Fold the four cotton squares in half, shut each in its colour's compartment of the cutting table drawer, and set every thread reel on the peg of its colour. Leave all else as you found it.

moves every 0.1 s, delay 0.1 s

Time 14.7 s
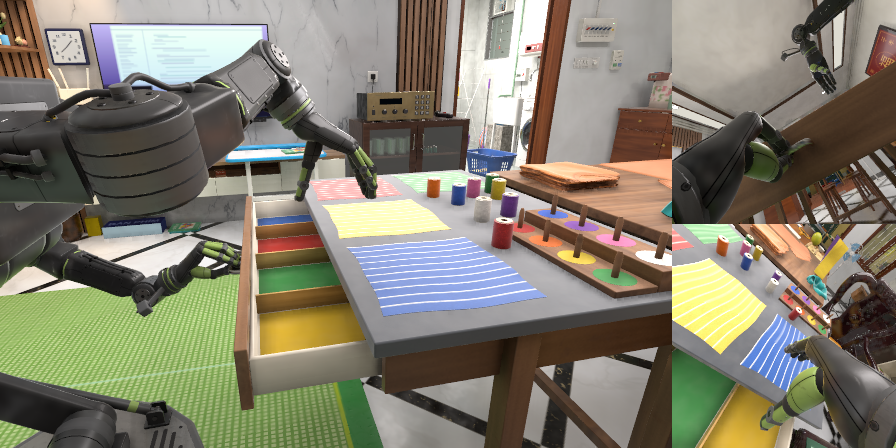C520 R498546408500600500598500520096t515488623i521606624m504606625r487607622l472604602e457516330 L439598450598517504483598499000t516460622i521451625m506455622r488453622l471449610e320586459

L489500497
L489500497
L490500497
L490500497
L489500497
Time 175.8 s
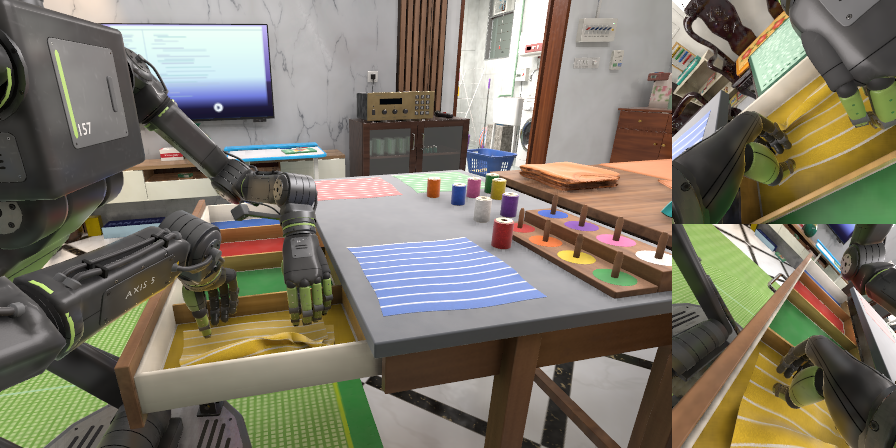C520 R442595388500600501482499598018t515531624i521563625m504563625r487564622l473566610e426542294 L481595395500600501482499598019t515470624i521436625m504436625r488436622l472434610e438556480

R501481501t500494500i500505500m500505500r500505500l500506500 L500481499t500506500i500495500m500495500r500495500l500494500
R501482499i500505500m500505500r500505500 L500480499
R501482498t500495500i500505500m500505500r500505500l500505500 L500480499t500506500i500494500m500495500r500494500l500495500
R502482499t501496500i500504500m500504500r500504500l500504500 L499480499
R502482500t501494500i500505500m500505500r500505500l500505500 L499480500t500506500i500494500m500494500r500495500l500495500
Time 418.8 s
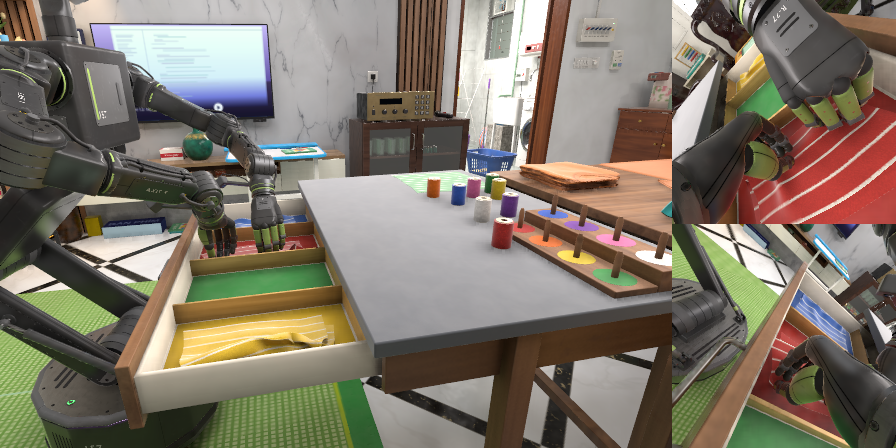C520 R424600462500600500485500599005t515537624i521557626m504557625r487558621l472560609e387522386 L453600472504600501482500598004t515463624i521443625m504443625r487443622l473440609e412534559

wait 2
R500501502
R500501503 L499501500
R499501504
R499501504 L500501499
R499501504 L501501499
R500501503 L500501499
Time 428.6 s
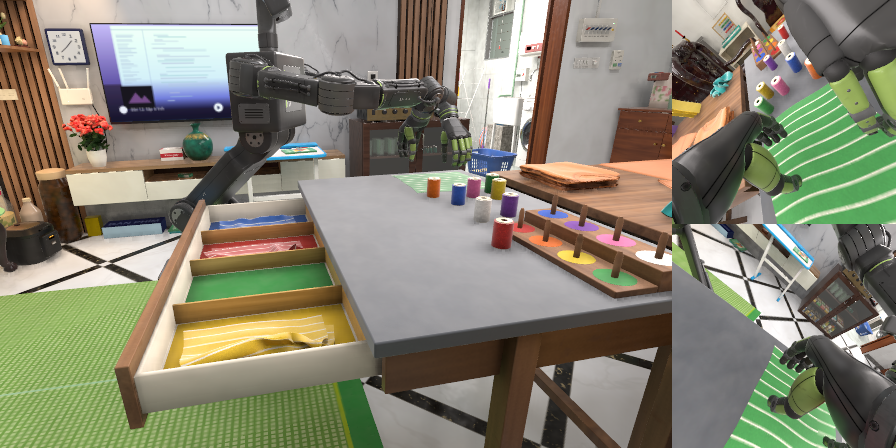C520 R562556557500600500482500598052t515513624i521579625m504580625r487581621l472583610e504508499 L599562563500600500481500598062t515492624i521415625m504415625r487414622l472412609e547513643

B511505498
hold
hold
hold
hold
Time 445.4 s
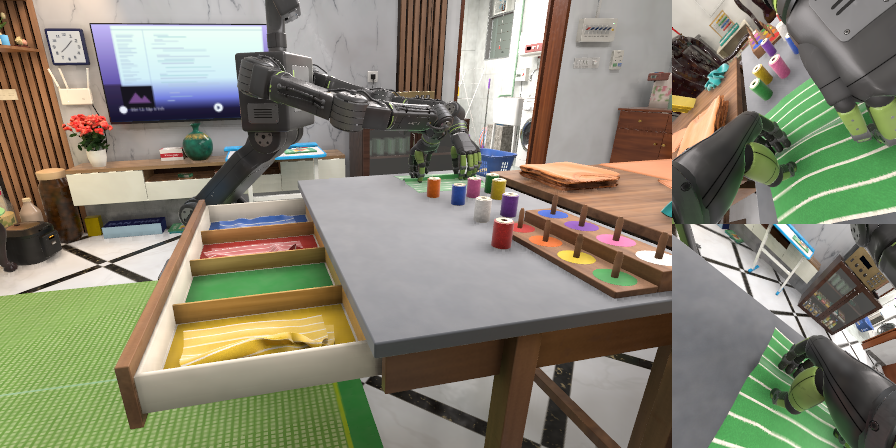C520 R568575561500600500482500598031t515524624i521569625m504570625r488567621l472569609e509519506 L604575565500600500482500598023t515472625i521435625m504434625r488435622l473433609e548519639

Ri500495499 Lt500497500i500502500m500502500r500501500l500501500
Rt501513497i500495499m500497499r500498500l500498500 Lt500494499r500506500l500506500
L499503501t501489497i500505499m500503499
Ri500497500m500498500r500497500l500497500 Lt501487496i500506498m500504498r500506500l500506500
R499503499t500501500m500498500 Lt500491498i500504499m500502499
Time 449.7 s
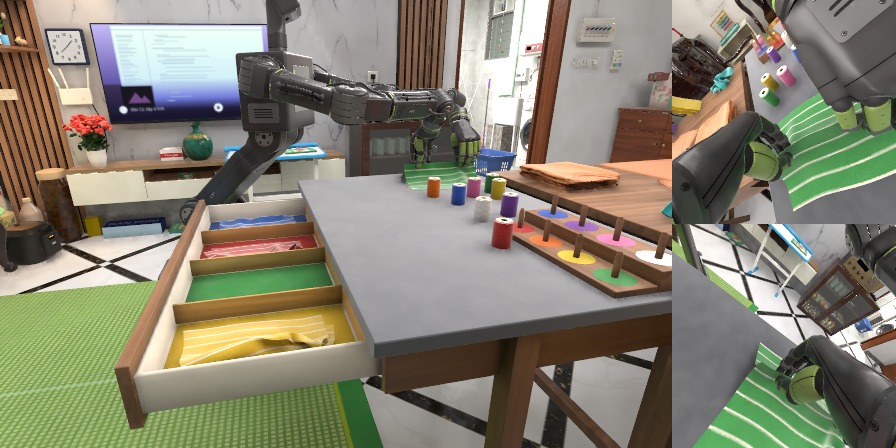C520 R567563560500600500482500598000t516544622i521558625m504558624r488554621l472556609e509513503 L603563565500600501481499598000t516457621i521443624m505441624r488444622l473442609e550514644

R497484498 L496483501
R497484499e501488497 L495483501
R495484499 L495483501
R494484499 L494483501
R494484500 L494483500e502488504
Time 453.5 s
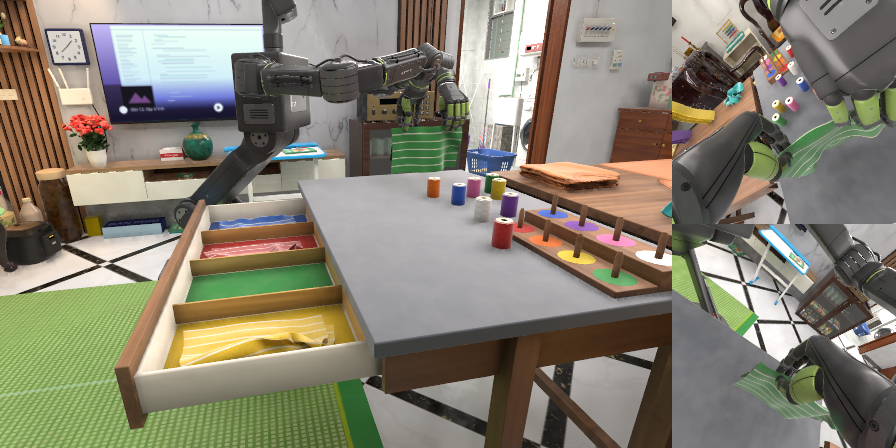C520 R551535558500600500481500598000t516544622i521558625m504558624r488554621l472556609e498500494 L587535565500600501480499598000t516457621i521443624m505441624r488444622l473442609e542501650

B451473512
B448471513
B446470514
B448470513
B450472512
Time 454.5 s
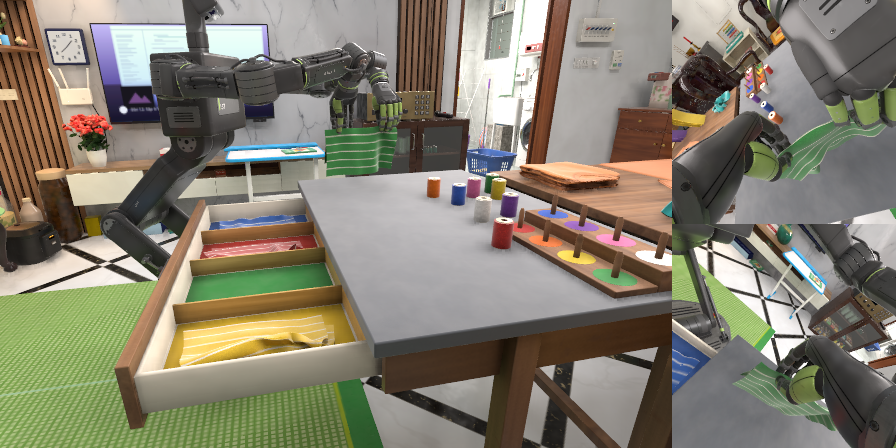C520 R502534551500600500473500596000t516544622i521558625m504558624r488554621l472556609e455501485 L536534562500600501472499596000t516457621i521443624m505441624r488444622l473442609e487501642

B500496501
B501491502
B500484503
B499478503
B498471504
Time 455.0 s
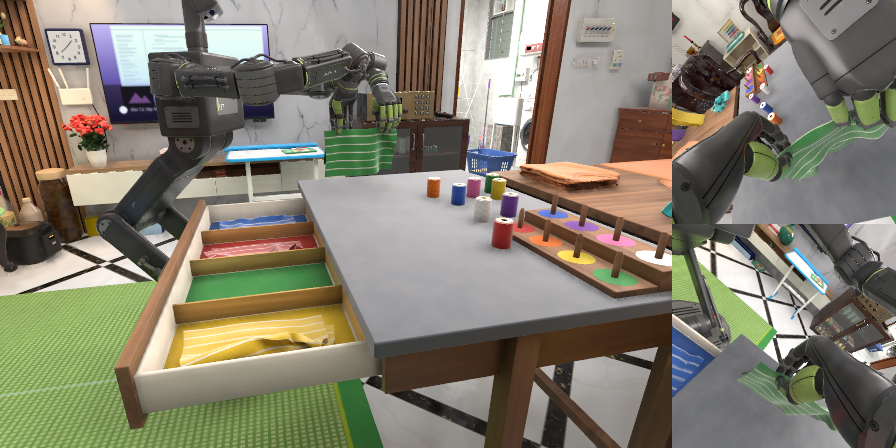C520 R502534547500600499472501596000t516543622i521558625m504558624r488554621l472556609e454500479 L536535557500600501471499596000t516457621i521443624m505441624r488444622l473442609e485501637

B498466505
B498461506
B498457507
B498452508
B498448508
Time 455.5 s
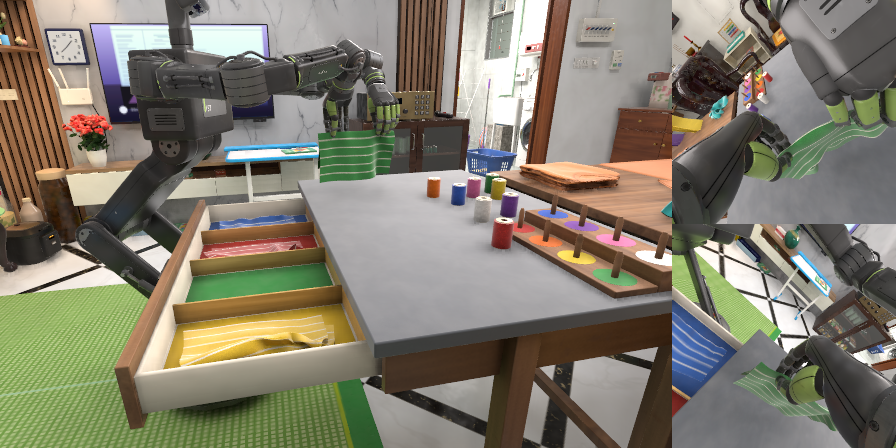C520 R497534527500600500470500595000t516543622i521558625m504558624r488554621l472556609e452500459 L532534539500600501469499595000t515457621i521443624m505441624r488444622l473442609e479501618

B498444508
B497440509
Ll500501500 B497439510
B498436510
B498434510
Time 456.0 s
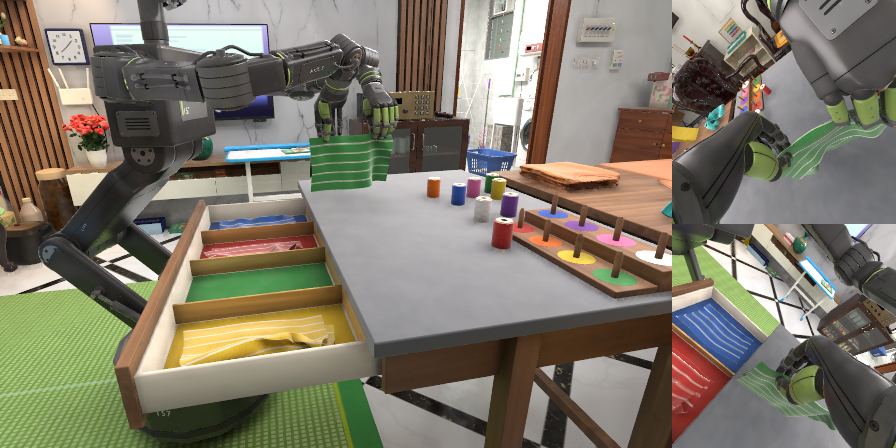C520 R492534498500600500466500594000t516543622i521558625m504558624r488554621l472556609e450500428 L526534511500600501466499594000t515457621i521443624m505441624r488444622l473443609e471501588

B497432511
B497432511
B497433510
B497433510
B497434510
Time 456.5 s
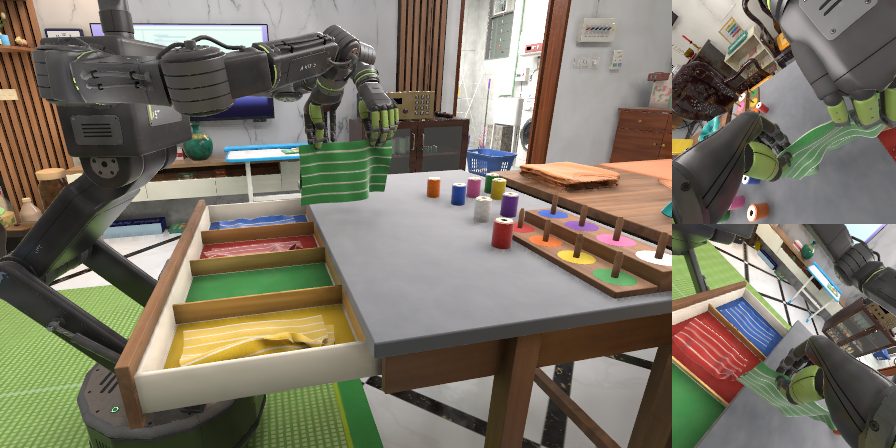C520 R488534466500600500463500593000t516543622i521558625m504558624r488554621l472556609e448500394 L521534480500600501462499592000t515457621i521443624m505441624r488444622l473443609e463501555

B498436510
B498438510
B498442509
B497444509
B497447508
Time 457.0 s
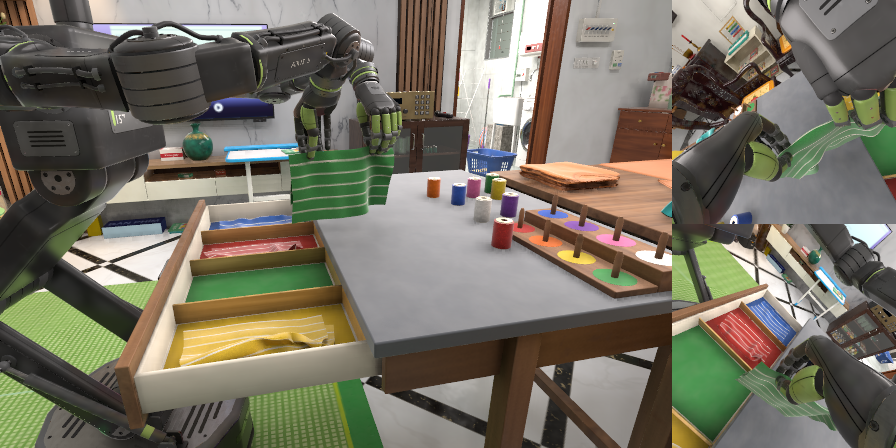C520 R486534436500600500459500591000t516543622i521558625m504558624r488554621l472556609e448500363 L519535452500600501458499591000t515457621i521443624m505441624r488444622l473443609e457501524

B498452507
B498456507
B498461506
B499467505
B499472505
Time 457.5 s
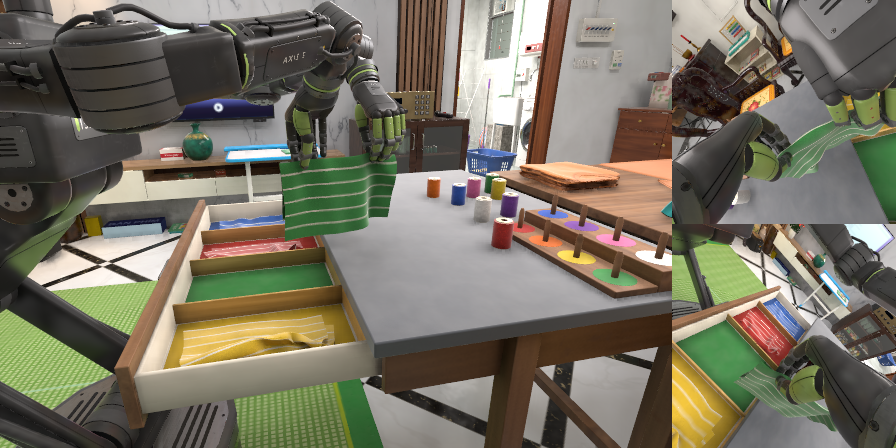C520 R484534416500600500457500590000t516543622i521558625m504558624r488554621l472556609e449500342 L517534432500600501456499590000t515457621i521443624m505441624r488444622l473443609e453501503

B499478504
B499483502
B500489501
hold
hold
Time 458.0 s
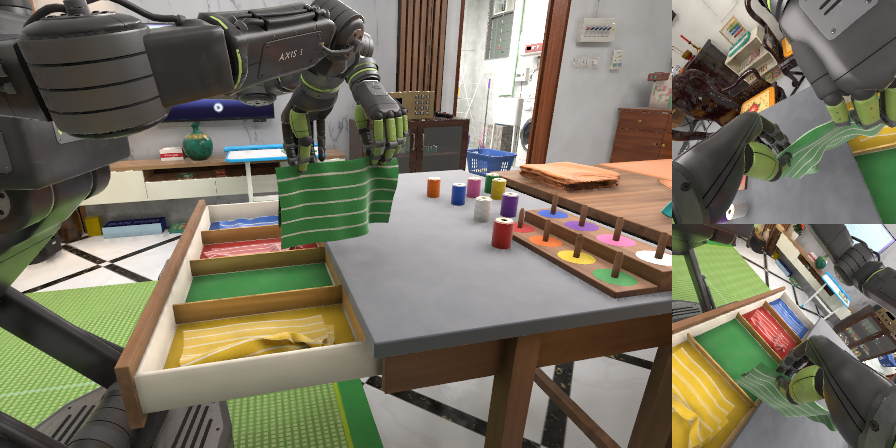C520 R484534408500600500456500590000t516543622i521558625m504558624r488554621l472556609e449500335 L516534425500600501455499590000t515457621i521443624m505441624r488444622l473443609e452501496

hold
hold
hold
hold
hold
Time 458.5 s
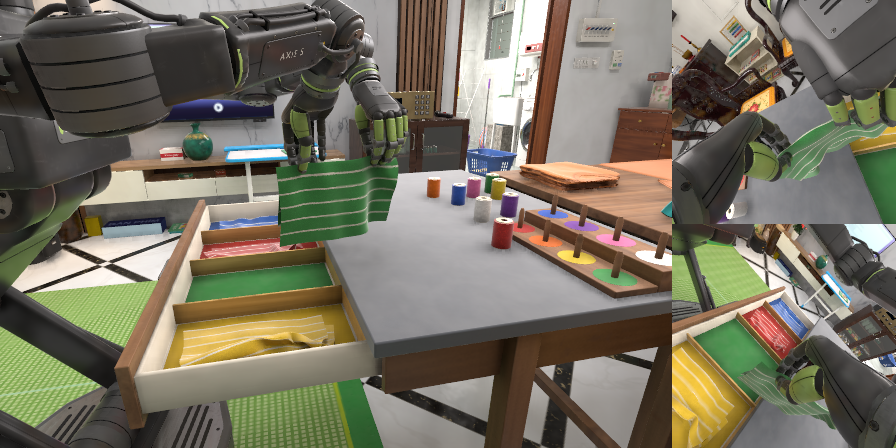C520 R484534409500600500456500590000t516543622i521558625m504558624r488554621l472556609e449500335 L516534425500600501455499590000t515457621i521443624m505441624r488444622l473443609e453501496

hold
hold
hold
hold
hold
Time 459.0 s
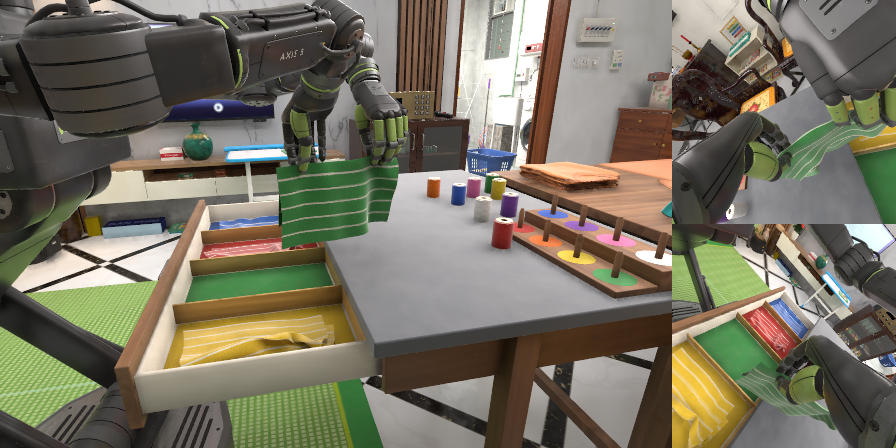C520 R484534409500600500456500590000t516543622i521558625m504558624r488554621l472556609e449500335 L517534426500600501455499590000t515457621i521443624m505441624r488444622l473443609e452501496

hold
hold
hold
hold
hold
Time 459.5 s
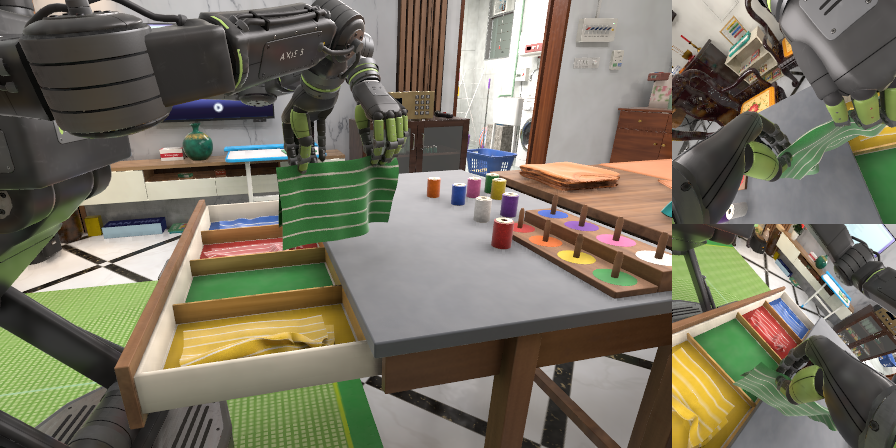C520 R484534409500600500456500590000t516543622i521558625m504558624r488554621l472556609e449500335 L517534426500600501455499590000t515457621i521443624m505441624r488444622l473443609e452501496

R496500501500501500500 L496501501500501500500
R492501503 L493501502
R488501506500502500500 L490501503500502500500
R485500508500503500500 L487500503500503500500
R482500509500504500500 L484500503500504500500
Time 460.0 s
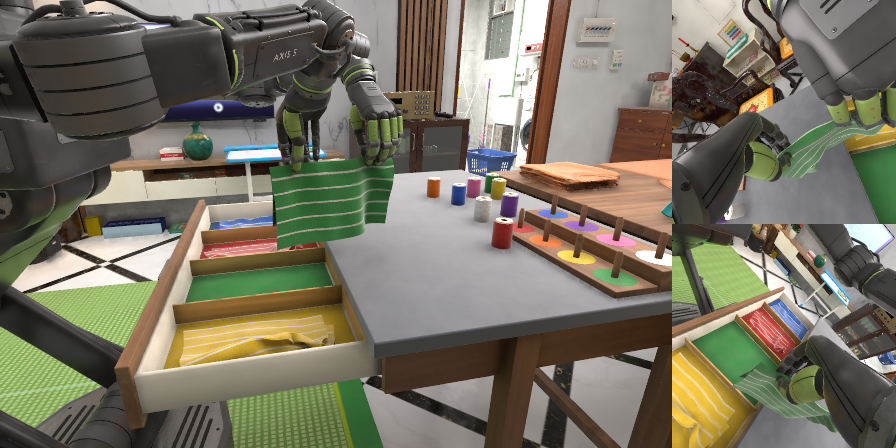C520 R480534412500600500459500591000t516543622i521558625m504558624r488554621l472556609e449501333 L513535426500600501458499591000t515457621i521443624m505441624r488444622l473443609e451502499

R480501509500505500500 L481500504499505500500
R479501509500505500500 L481501505499505500500
R479501509500505500500 L481502505500505500500
R478501510501505500500 L480502504500505500500
R478502511501504500500e499496498 L480501504500505500500
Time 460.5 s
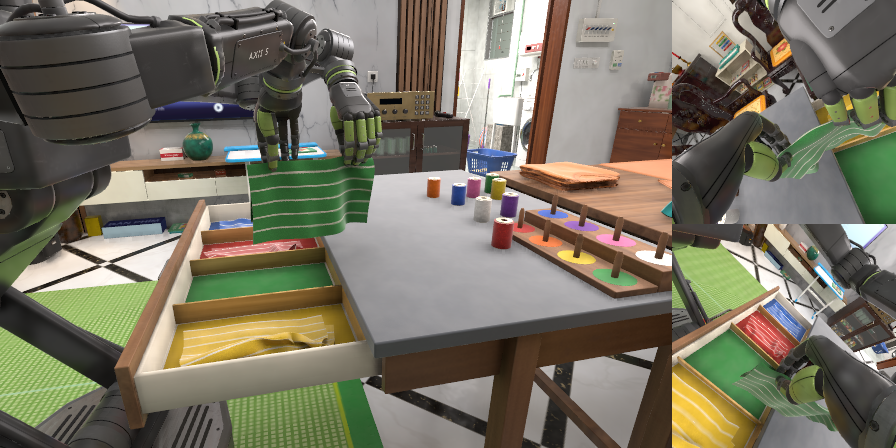C520 R469534417500600500468500595000t516543622i521558625m504558624r488554621l472556609e447501330 L503535429500600501467500594000t515457621i521443624m505441624r488444622l473443609e448505507

R477501511500504501500 L480500505500505501500
R477500510500505500500 L480500505500505501500
R478501510500505500500 L480502505500505500500
R478502510500505500500 L480501504499505500500
R478501511500504500500 L481501505499504500500
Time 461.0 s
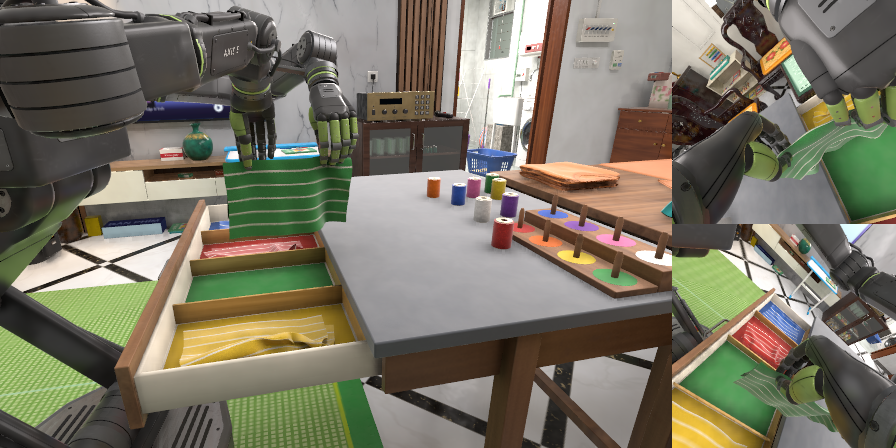C520 R457535423500600500476500597000t516543622i521558625m504558624r488554621l472556609e447500329 L492535431500600500476500597000t515457621i521443624m505441624r488444622l473443609e445506513

R479500512501504500500 L481501506500504500500
R480501513501504500500 L481502507500504500500
R481503514500503500500e505493510 L482504509500504500500
R483505515500502500500 L483505512e491499514
R484506515 L484506515500501501500
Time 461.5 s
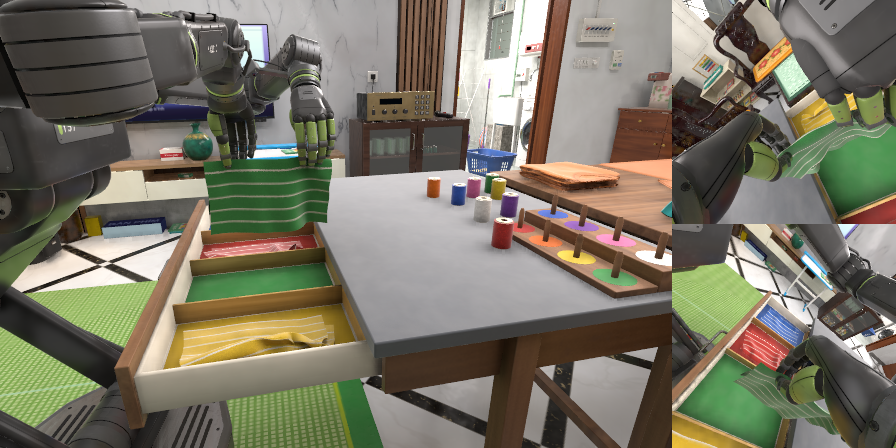C520 R446536430500600500483500599000t516543622i521558625m504558624r488554621l472556609e449498333 L482537436500600500483500598000t515457621i521443624m505441624r488444622l473443609e440508521

R485507517500501500500 L486505516
R487509517 L486509516
R487508518 L487508517
R487509517 L487508516
R487512515 L487511515
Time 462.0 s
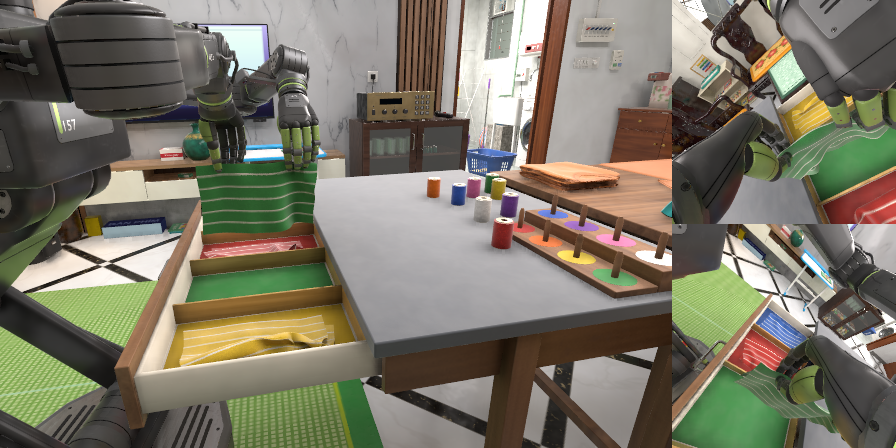C520 R439540440500600500484500599000t516543622i521558625m504558624r488554621l472556609e452498342 L475540446500600499483501599000t515457621i521443624m505441624r488444622l473443609e432509530

R488515512 L489514514
R493519507 L493519509
R497522503 L497522503
R499524501 L499524500
R499523501 L499523499
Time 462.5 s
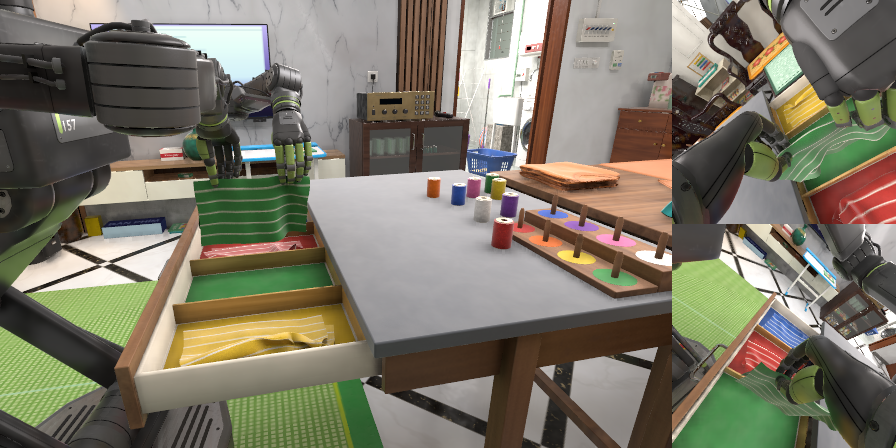C520 R436550445500600500484500599000t516543622i521558625m504558624r488554621l472556609e453504346 L472551450500600500483500599000t515457621i521443624m505441624r488444622l473443609e427514534

R498521500 L498520500
R498517500 L498517500
R499513500 L499513500
R499509500 L499508499
L499505499
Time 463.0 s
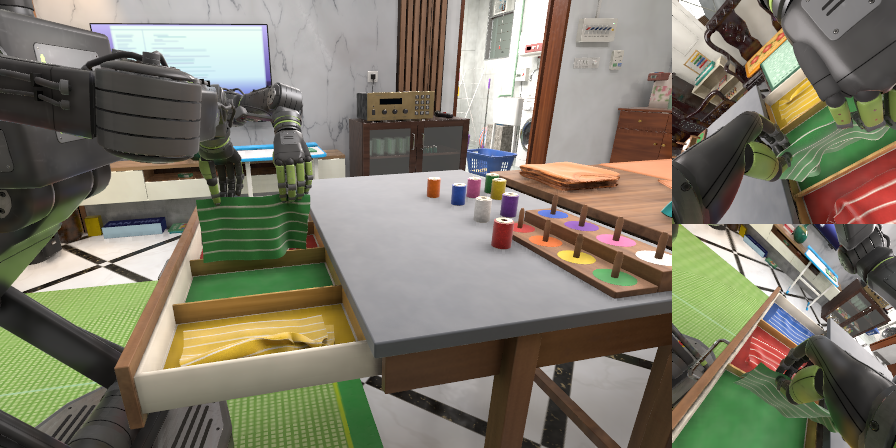C520 R436559445500600500484500599000t516543622i521558625m504558624r488554621l472556609e452510347 L472559450500600500483500599000t515457621i521443624m505441624r488444622l473443609e425517534

hold
hold
hold
R500501499
hold
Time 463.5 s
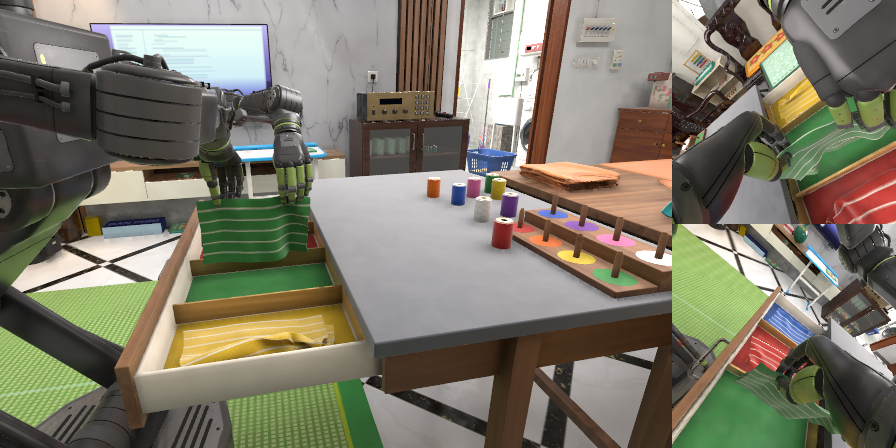C520 R436559445500600500484500599000t516543622i521558625m504558624r488554621l472556609e452510347 L472559450500600500483500599000t515457621i521443624m505441624r488444622l473443609e425517534

R499501499 L499500498
hold
hold
hold
hold
hold
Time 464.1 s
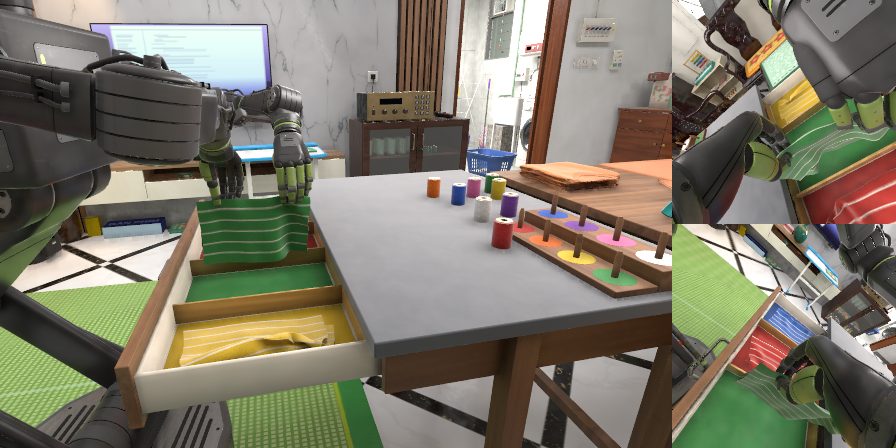C520 R436559445500600500484500599000t516543622i521558625m504558624r488554621l472556609e452510347 L472559450500600500483500599000t515457621i521443624m505441624r488444622l473443609e425517534

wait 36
R499502499 L500502499
R499505499 L500504500
R499508499 L499507501500501499500
R499510499 L498508501e499498502
R499512499 L498510501
R500513499e499503500 L499512500501500500500
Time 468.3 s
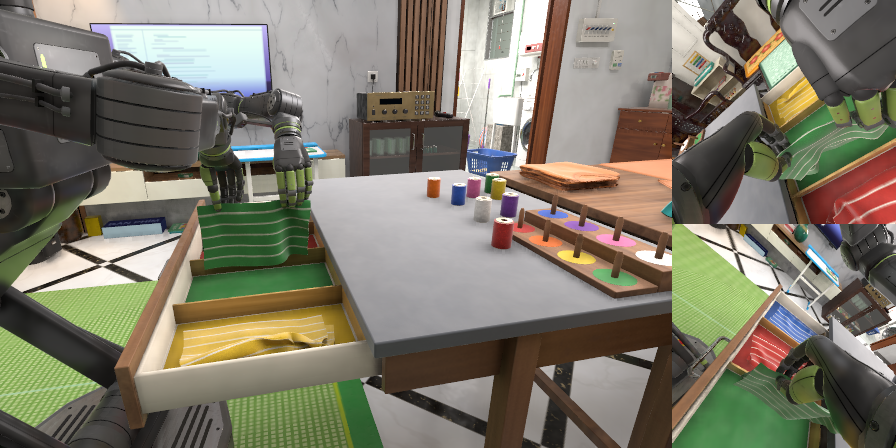C520 R436562445500600500484500599000t516543622i521558625m504558624r488554621l472556609e452513347 L472562451501600499484501599000t515457621i521443624m505441624r488444622l473443609e425518534

R501513497e499502498 L500513497
R500513495 L501512494
R500513492 L500511492
R500511490 L500510490
R500510489 L500510490
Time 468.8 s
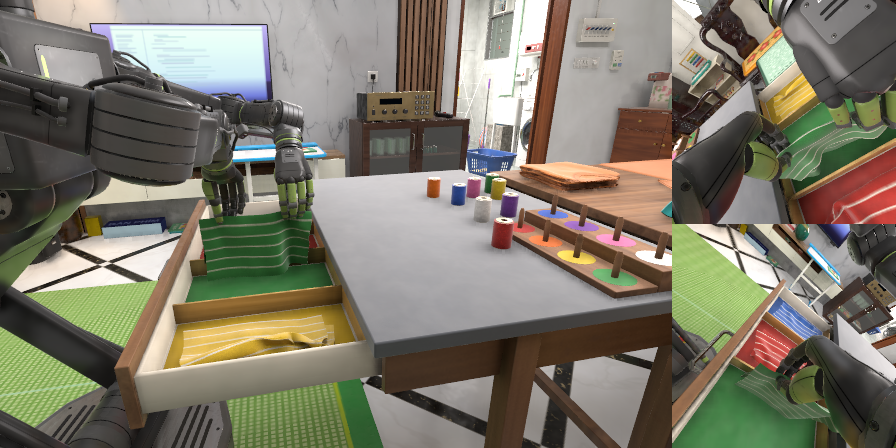C520 R436569443500600500484500599000t516543622i521558625m504558624r488554621l472556609e450515344 L472568448500600500484500599000t515457621i521443624m505441624r488444622l473443609e426521532

R499509489 L501509490
R500509489 L501509489
R501508489 L500508489
R502507488 L501508489
R501507489 L501508489
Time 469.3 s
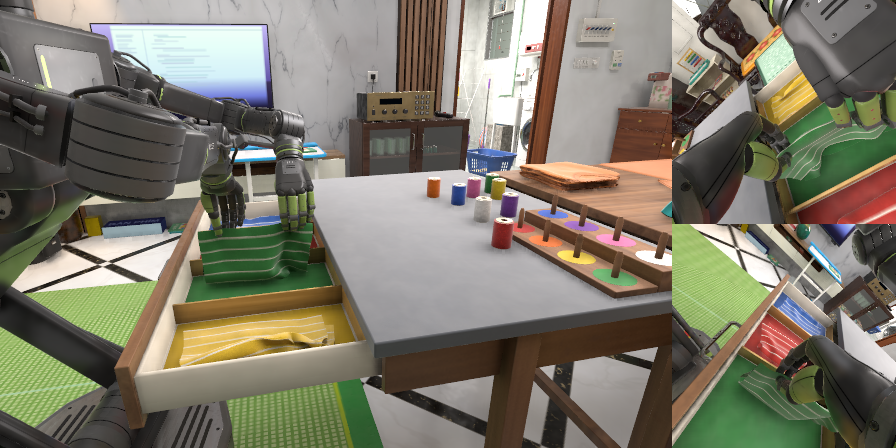C520 R437574437500600500484500599000t516543622i521558625m504558624r488554621l472556609e448517338 L473573443500600500484500599000t515457621i521443624m505441624r488444622l473443609e429524528

R501507490 L500507490
R501506492 L500506492
R500505493 L500505494
R500504495 L501504496
hold
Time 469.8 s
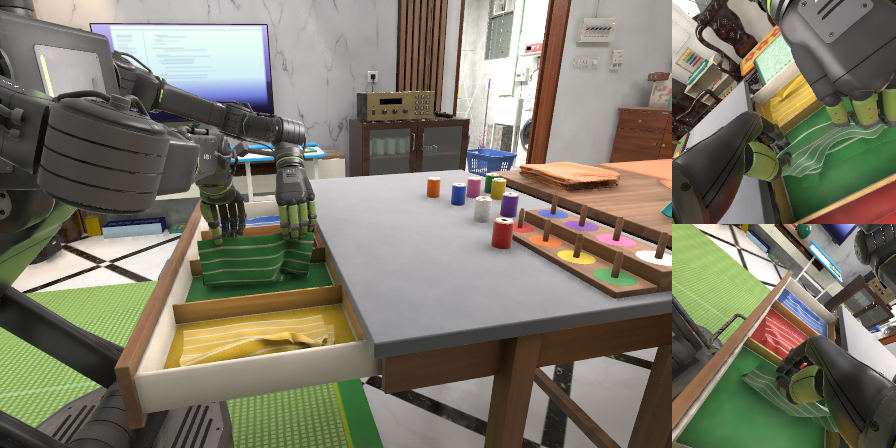C520 R438577432500600500484500599000t516543622i521558625m504558624r488554621l472556609e446518334 L474576439500600500484500599000t515457621i521443624m505441624r488444622l473443609e431525525

hold
hold
hold
hold
hold
hold
hold
hold
hold
hold
hold
hold
hold
R499501499
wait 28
R499500501 L499500501
R498499503 L499500502
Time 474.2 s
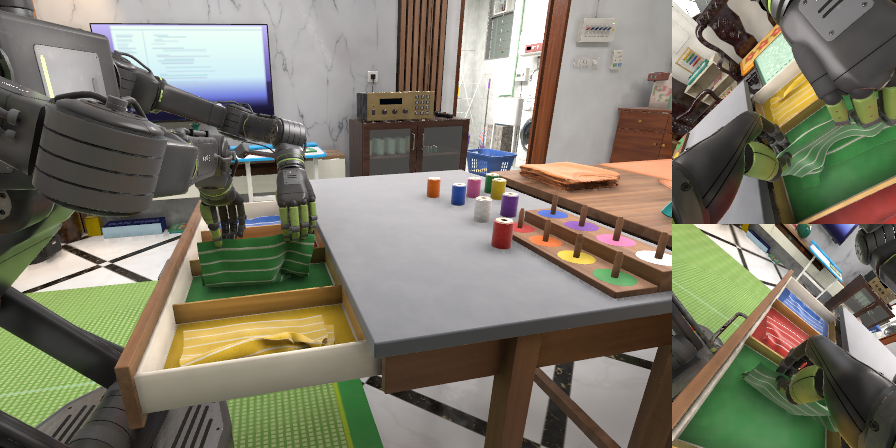C520 R438577432500600500484500599000t516543622i521558625m504558624r488554621l472556609e446518334 L474576438500600500484500599000t515457621i521443624m505441624r488444622l473443609e431525525

R498499506 L499499504
R497499507 L499499507
R497499508 L499499509
R497498509 L499499510
R497499510 L499499510
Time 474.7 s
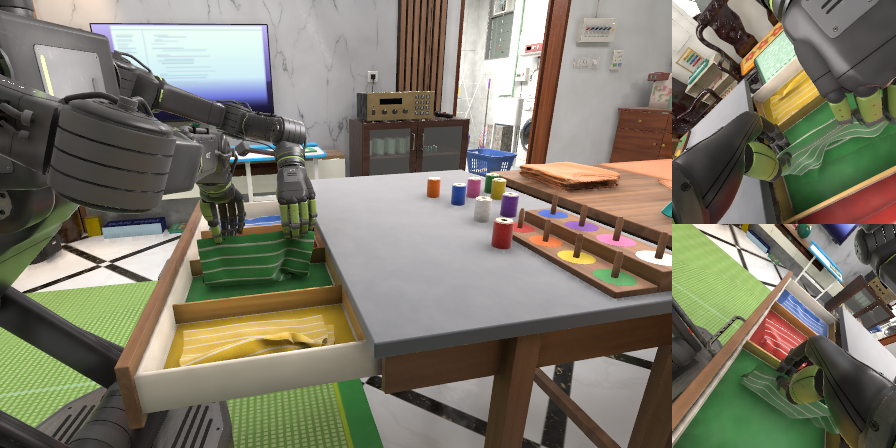C520 R437576436500600500484500599000t516543622i521558625m504558624r488554621l472556609e448518338 L474576442500600500484500599000t515457621i521443624m505441624r488444622l473443609e429525528

R497501510 L499500510
R497502510 L499501509
R497501510r500499500 L498502509
R497500509 L498502508
R497501507 L498501507
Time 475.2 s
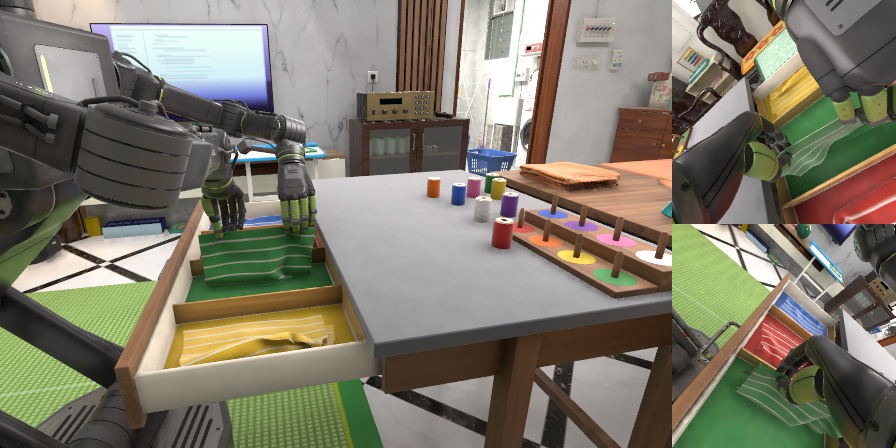C520 R436576442500600500484500599000t516543622i521558625m504557624r488554622l472556609e449520344 L473576448500600500484500599000t515457621i521443624m505441624r488444622l473443609e426524531

R497501505 L498501505
R498502503
hold
hold
hold
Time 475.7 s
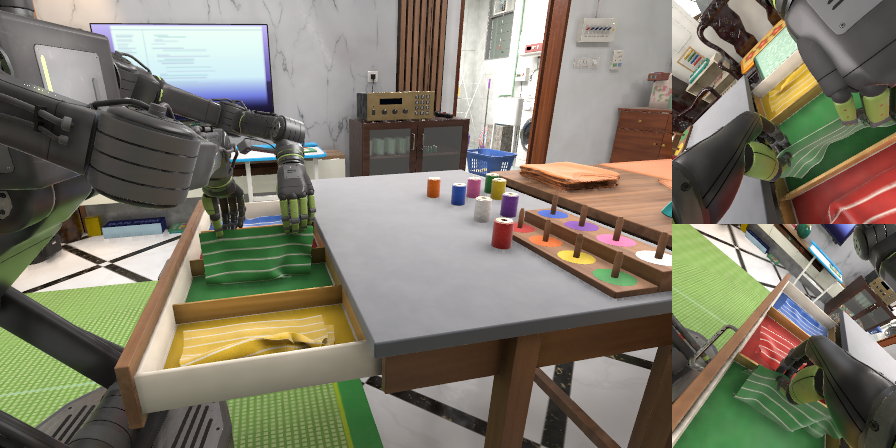C520 R435576444500600500484500599000t516543622i521558625m504557624r488554622l472556609e450520346 L473576450500600500484500599000t515457621i521443624m505441624r488444622l473443609e425524532

hold
hold
hold
hold
R500502499 L500502500
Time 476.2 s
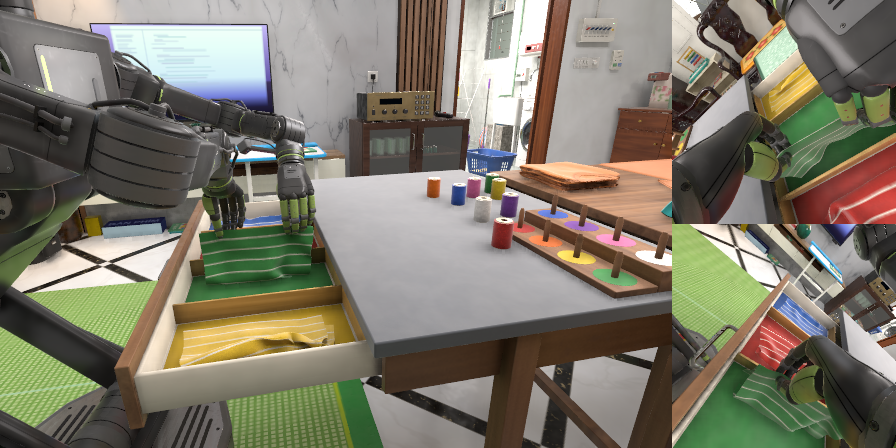C520 R435576444500600500484500599000t516543622i521558625m504557624r488554622l472556609e450520346 L473576450500600500484500599000t515457621i521443624m505441624r488444622l473443609e425524532

R500504499 L500504500499500500500
R500506498 L499507499
R500507496 L499508498500499500500
R500509494e499499496 L500509495
R500510492 L501510492
